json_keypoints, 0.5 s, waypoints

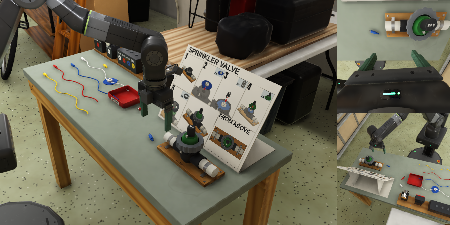R 602 -311 153, 0 1 -100, 30 -95 -1, 100. Camera 245 -1141 770, 36 75 -55, 90 -44 0
{"arm": {"points": [601.6, -311.7, 272.7, 583.4, -253.4, 153.1, 619.8, -368.2, 152.3]}}

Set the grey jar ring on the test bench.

{"arm": {"points": [656.8, -353.4, 292.0, 673.6, -293.8, 172.1, 640.0, -412.4, 171.8]}}
